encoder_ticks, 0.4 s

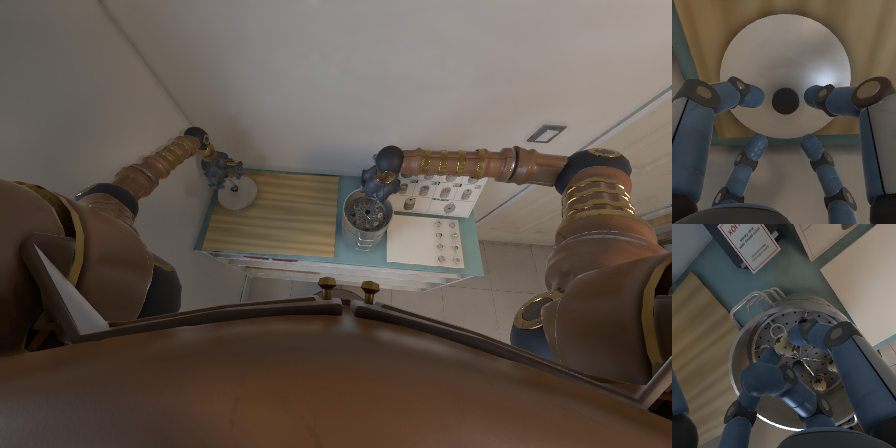R joints 42 73 -115 118 48 -78 -101, 579 -108 278, 24 -2 -97, -96 -12 -23, 96, tips 0 -141 158, 18 1 179, 0 -26 113, -19 1 180. L joints 64 60 -100 60 67 -68 48, 668 587 122, 0 0 -100, -70 -71 0, 64, tips 0 42 179, 41 0 179, 0 -41 179, -41 0 179. Torso joints 650. Base. Camera 97 8 1050, 39 4 -92, 10 -100 0
2525,2878,745,3393,2599,1163,902,96,0,-141,158,18,1,179,0,-26,113,-19,1,180,2777,2733,911,2733,2816,1278,2599,64,0,42,179,41,0,179,0,-41,179,-41,0,179,650,0,0,2048

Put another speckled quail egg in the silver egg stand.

2494,2866,750,3374,2591,1169,901,95,0,-141,158,8,1,174,0,-26,113,-9,1,174,2778,2734,910,2736,2815,1277,2601,64,0,42,179,42,0,179,0,-41,179,-42,0,179,650,0,0,2048
